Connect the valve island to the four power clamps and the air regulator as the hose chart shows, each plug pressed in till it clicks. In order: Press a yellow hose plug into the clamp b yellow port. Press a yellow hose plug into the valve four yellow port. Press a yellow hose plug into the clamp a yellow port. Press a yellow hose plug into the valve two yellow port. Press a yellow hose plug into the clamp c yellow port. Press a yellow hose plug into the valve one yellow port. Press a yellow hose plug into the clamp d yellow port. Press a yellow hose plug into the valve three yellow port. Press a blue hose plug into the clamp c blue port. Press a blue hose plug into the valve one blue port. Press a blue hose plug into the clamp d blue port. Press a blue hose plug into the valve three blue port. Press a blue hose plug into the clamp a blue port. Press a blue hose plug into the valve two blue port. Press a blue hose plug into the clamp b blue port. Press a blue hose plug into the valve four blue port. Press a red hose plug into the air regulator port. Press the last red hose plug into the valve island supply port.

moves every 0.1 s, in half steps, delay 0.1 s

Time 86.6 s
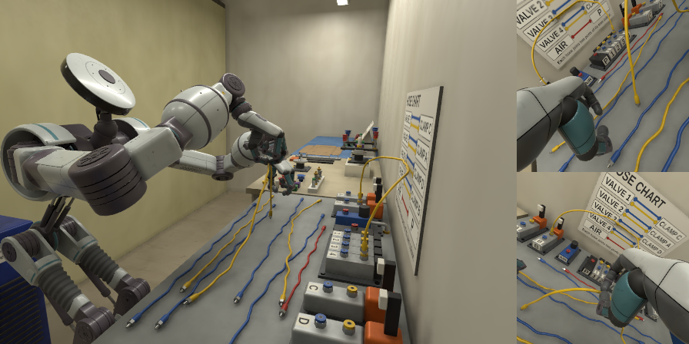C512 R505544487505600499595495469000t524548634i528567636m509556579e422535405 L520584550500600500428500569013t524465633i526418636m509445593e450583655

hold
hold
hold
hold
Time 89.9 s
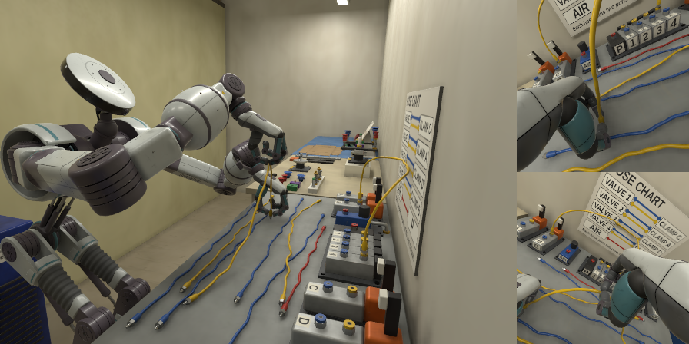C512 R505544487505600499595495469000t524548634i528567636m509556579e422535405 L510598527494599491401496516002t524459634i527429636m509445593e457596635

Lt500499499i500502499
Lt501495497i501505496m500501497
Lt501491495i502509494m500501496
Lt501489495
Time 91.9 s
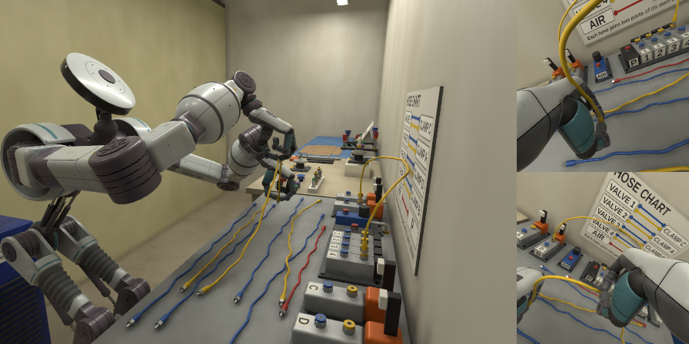C512 R516541495505600498594495467000t524549634i528567636m509556579e430531416 L520581533495599486400497509000t524457632i527430635m509445580e461588634

R557482551499504497500e534474562 L584466545491486497500
R560482554e530464563 L591484550489486496500
R560484554499502497500e524448561 L593494550489486496500e496496511
R560480554499502496500e523452565 L593496550489484496500e498494512
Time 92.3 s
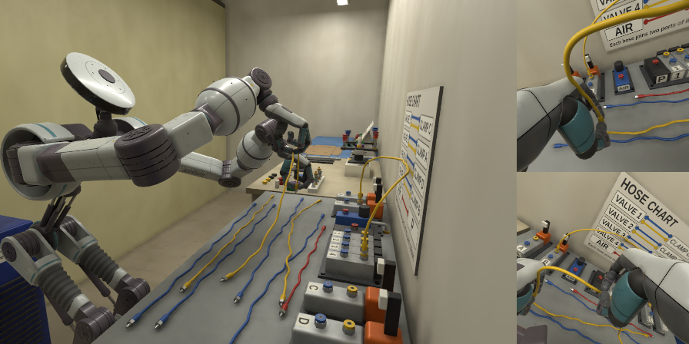C512 R529537506505600498594495465000t524549634i528567636m509556579e436523430 L539576543498597478400498499000t524457632i527430635m509445580e461585636

R559480551499504496500e524470572 L593496548489484494500e499494508
R559480551e525478576 L593496548489484494500e501494503
R561482552501502496500e526482580 L593498548489484494500
R561484552499502496500e523480584 L593496548487484494500
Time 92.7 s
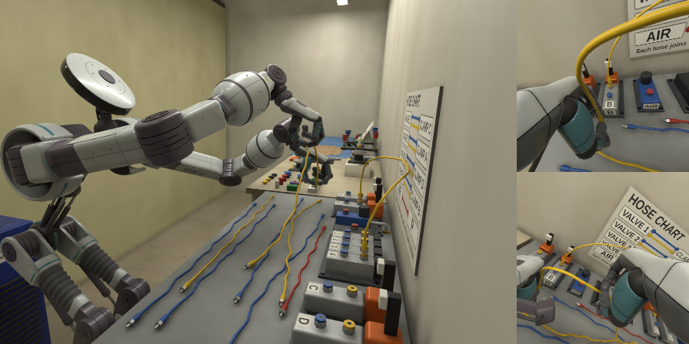C512 R542533518506600497593494463000t524549634i528567636m509556579e442517447 L560575553503595470401499487000t524457632i527430635m509445580e462584636

R557484551499502496500e515468581 L593496548489486494500
R550482546499502496500e502450570 L590496547489486494500
R544486538e499446567 L582498545489486494500
R536486531501502496500e495452558 L569496538491486495500
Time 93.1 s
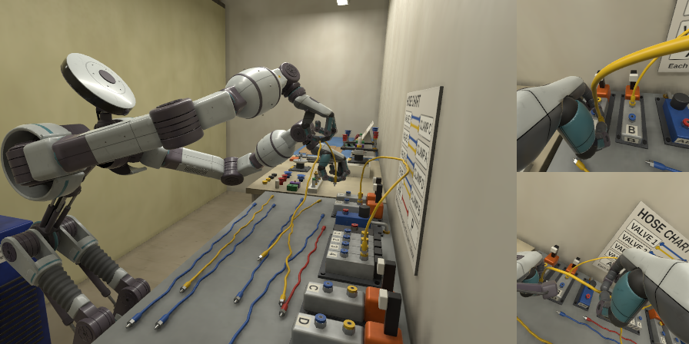C512 R554529529506600497592493462000t524549634i528567636m509556579e443508464 L581573565509592462403500477000t524457633i527430635m509445580e465581633

R530488525501502496500e496466549 L557498530495488496500
R523490518e499482540 L544500521497492497500
R517494512 L529500514497494497500
R508498507 L515500507
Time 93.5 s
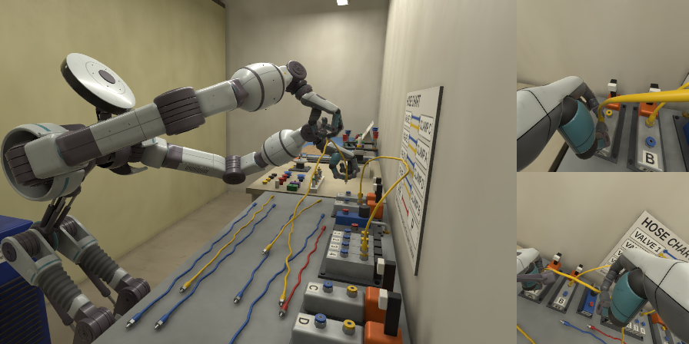C512 R558528532507600497592492461000t524549634i528567636m509556579e443503474 L589573569512591459404500472000t524457633i527431635m509445580e467579630

L506500502t503490496m500499499
hold
hold
hold
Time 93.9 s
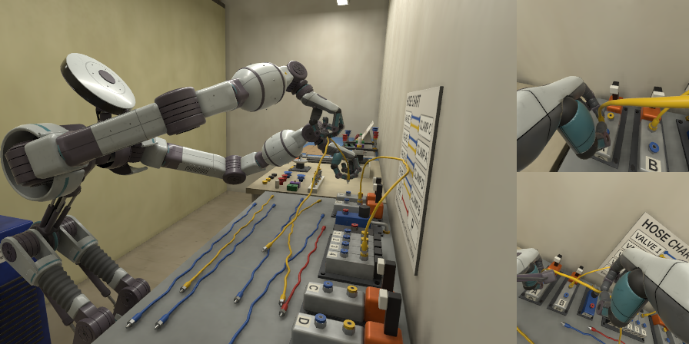C512 R559527532508600497592492461000t524549634i528567636m509556579e443503474 L590573569513591460404500471000t524458633i527431635m509444579e467579630

hold
hold
hold
R512508496 L515504494
